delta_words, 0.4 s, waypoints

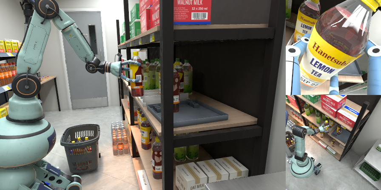R -39 118 1061, 98 18 -2, -1 -1 -100, 88, tips 0 -54 153, 43 26 151, -44 28 152. Base. Camera 1204, -1 24 97, 100 4 0

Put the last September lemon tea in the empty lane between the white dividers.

R left 34 down 17 away 127 tipaway 1 cw 3 tipright 1 close 15t500533497i490480498m513480499 B500500500
